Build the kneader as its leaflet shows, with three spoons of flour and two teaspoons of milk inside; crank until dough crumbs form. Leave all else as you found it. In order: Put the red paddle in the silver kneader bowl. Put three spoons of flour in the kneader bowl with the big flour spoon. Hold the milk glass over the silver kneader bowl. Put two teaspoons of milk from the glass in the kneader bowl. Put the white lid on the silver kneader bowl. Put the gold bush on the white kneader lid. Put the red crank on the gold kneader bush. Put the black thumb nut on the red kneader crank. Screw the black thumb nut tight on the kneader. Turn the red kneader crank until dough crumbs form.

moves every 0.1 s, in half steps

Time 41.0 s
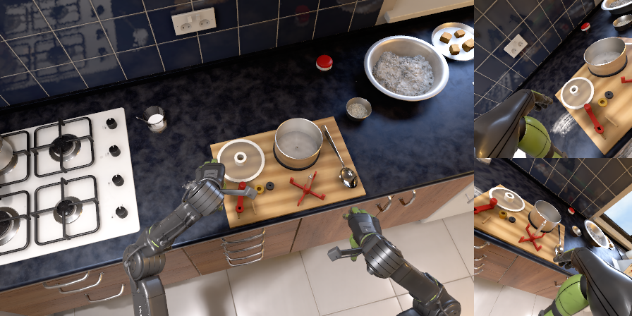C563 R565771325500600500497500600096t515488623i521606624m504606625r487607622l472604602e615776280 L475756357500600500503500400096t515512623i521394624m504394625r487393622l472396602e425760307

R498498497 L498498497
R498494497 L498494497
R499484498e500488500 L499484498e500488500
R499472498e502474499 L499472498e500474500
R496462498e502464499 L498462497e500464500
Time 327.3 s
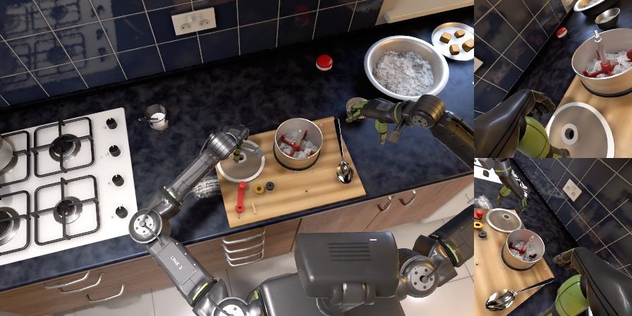C563 R582756401495600500430497571096t515488623i521604625m504607625r487607622l473603603e657733339 L488789405500600500472500404073t515497625i521409625m504409625r487409622l472407608e430750325

L495546493
L497552492
L498544494
L499536496
L498530497
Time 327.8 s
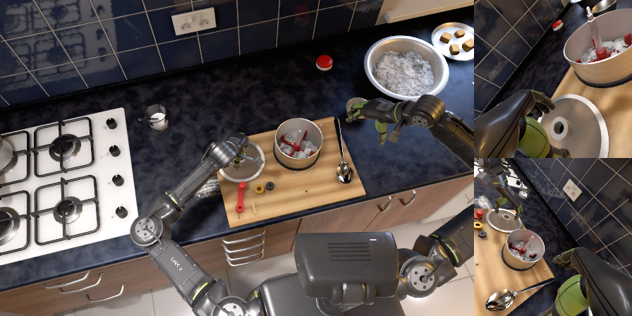C563 R582756401495600500430497571096t515488623i521604625m504607625r487607622l473603603e657733339 L488801404500600500472500404073t515497625i521409625m504409625r487409622l472407608e430756324

L499526498
L499524498
L499514498
hold
L499498496
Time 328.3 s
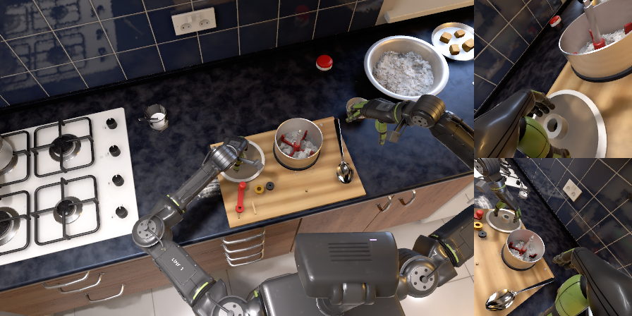C563 R582756401495600500430497571096t515488623i521604625m504607625r487607622l473603603e657733339 L488807404500600500473500404073t515497625i521409625m504409625r487409622l472407608e430759323

hold
hold
L499498498t500496500i500506500m500505500r500505500l501505501
hold
Lt500496500i500506500m500505500r500505500l500507501
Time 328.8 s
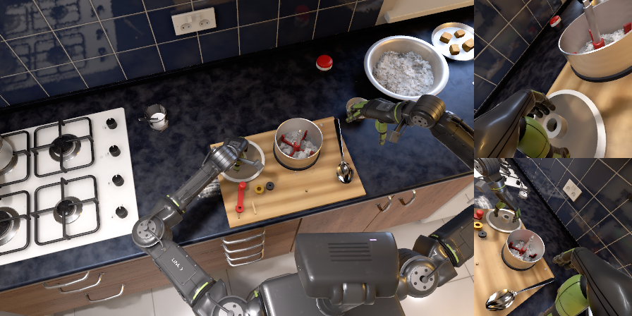C563 R582756401495600500430497571096t515488623i521604625m504607625r487607622l473603603e657733339 L488807404500600500472500404066t515494625i521414625m504413625r487413622l473412609e430759323

Lt500496500i500505500m500505500r500505500l500506500
Li500505500m500505500r500505500l500505500
Lt500496500i500505500m500505500r500505500l500504500
Lt500496500i500505500m500505500r500505500l500505500
Lt500496500i500505500m500505500r500505500l500505500
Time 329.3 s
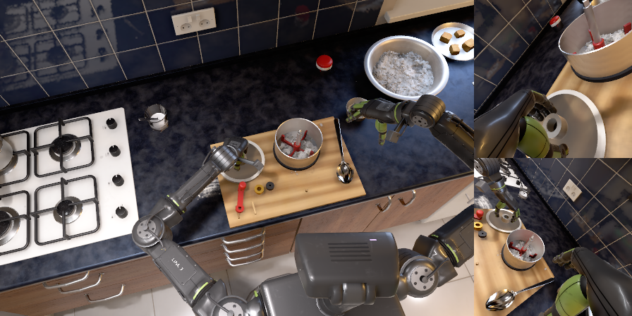C563 R582756401495600500430497571096t515488623i521604625m504607625r487607622l473603603e657733339 L488807404500600500472500404053t515489625i521421625m504420626r487420622l473420609e430759323

Lt500496500i500505500m500505500r500505500l500505500
Lt500496500i500505500m500505500r500505500l500505500
Lt500496500i500505500m500505500r500505500l500505500
Lt500495500i500499500m500505500r500505500l500505500
Lt500495500i500498500m500505500r500505500l500505500
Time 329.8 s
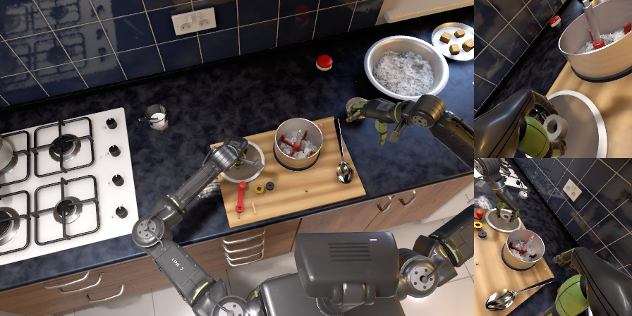C563 R582756401495600500430497571096t515488623i521604625m504607625r487607622l473603603e657733339 L488807404500600500472500404040t515483625i521427625m504428626r488428622l473428609e430759323

Lt500495500m500506500r500505500l500505500
Lt500498500i500501500m500501500r500504500l500502500
Lt501488498i499507499m500504498
Lt502477494i499513498m500506497
Lt502471492i499514497m500509497
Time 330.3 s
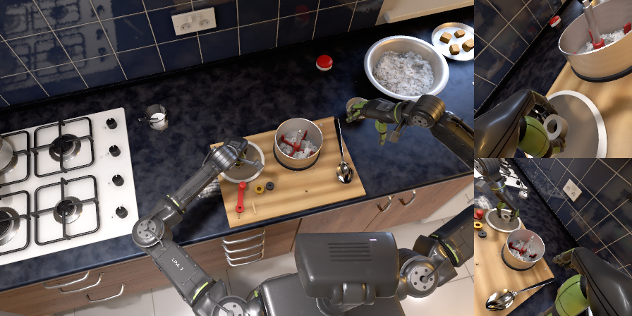C563 R582756401495600500430497571096t515488623i521604625m504607625r487607622l473603603e657733339 L488807404500600500472500404035t516479624i521429625m504429626r488433622l472432609e430759323

Lt501478494i500511497
Lt500481495m501510497r500502500l500502500
hold
Li500511498
hold
